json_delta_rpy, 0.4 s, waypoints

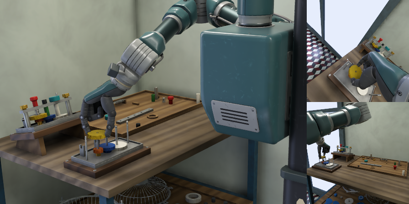R 445 98 94, -2 14 -99, 96 28 2, 27, tips 15 17 124, 15 73 125, 6 45 63, -10 43 56, -22 42 51. Camera -471 956 518, 62 -74 -27, -77 -64 -3

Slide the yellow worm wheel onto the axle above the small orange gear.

{"arm": {"position": {"x": -0.7, "y": -0.6, "z": -10.0}, "grip": 0.12, "thumb": {"thumb_x": 1.0, "thumb_y": 12.3, "thumb_z": -1.8}, "index": {"index_x": 1.2, "index_y": -10.8, "index_z": -1.9}, "middle": {"middle_x": 0.0, "middle_y": 0.0, "middle_z": -0.1}, "ring": {"ring_x": -0.1, "ring_y": 0.3, "ring_z": -0.3}, "little": {"little_x": 0.7, "little_y": -1.0, "little_z": 0.0}}}
